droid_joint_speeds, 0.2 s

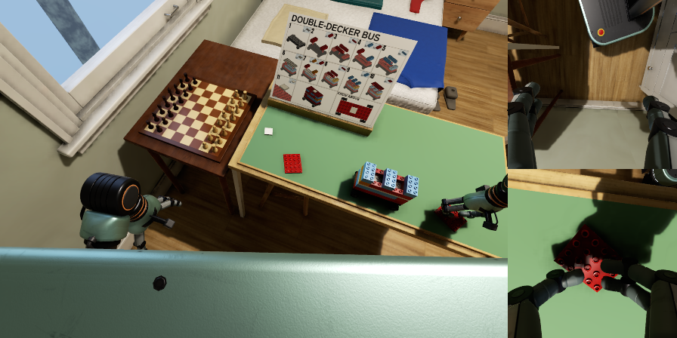R joints -2 54 58 59 -70 -105, 346 -650 33, 0 0 -100, 20 98 0, 18, tips 0 -18 130, 12 17 130, -12 17 131. L joints -25 12 141 11 -115 -11, 258 256 152, 0 0 -100, -93 36 0, 126, tips 0 75 145, 12 -74 147, -12 -74 147. Torso joints 790. Base. Camera 115 0 772, 46 1 -89, 2 -100 0

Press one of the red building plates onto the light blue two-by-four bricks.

[0.06, -0.08, -0.12, -0.07, 0.05, -0.07, 0.86, 0.000, 0.000, 0.000, 0.000, 0.000, 0.000, 0.000, 0.000, 0.000, 0.00, 0.00, 0.00, 0.00, 0.00, 0.00, 0.00, 0.000, 0.000, 0.000, 0.000, 0.000, 0.000, 0.000, 0.000, 0.000, 0.000, 0.000, 0.000, 0.00]
